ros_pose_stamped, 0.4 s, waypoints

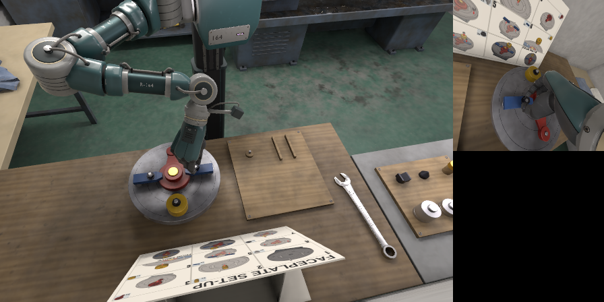R 446 -184 110, 0 0 -100, 79 -62 0, 7, tips 14 31 124, 15 61 125, 7 45 62, -10 43 56, -22 42 51. Base. Camera 840 -230 734, -55 19 -82, 30 95 2
pose: {position: {x: 0.4464, y: -0.1835, z: 0.1104}, orientation: {x: -0.899, y: -0.438, z: -0.001, w: 0.002}}
gripper: {position: 0.0069}
thumb: {thumb_x: 0.0144, thumb_y: 0.0311, thumb_z: 0.1239}
index: {index_x: 0.0155, index_y: 0.0606, index_z: 0.1252}
middle: {middle_x: 0.0069, middle_y: 0.0453, middle_z: 0.0622}
ring: {ring_x: -0.0101, ring_y: 0.0425, ring_z: 0.0560}
little: {little_x: -0.0219, little_y: 0.0417, little_z: 0.0506}
base: {forward: 0.0000, left: 0.0000, turn_left: 0.000}

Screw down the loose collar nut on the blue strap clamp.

pose: {position: {x: 0.4440, y: -0.1853, z: 0.1114}, orientation: {x: -0.629, y: -0.777, z: 0.002, w: 0.002}}
gripper: {position: 0.0122}
thumb: {thumb_x: 0.0147, thumb_y: 0.0270, thumb_z: 0.1238}
index: {index_x: 0.0154, index_y: 0.0649, index_z: 0.1254}
middle: {middle_x: 0.0068, middle_y: 0.0453, middle_z: 0.0621}
ring: {ring_x: -0.0106, ring_y: 0.0420, ring_z: 0.0567}
little: {little_x: -0.0215, little_y: 0.0417, little_z: 0.0504}
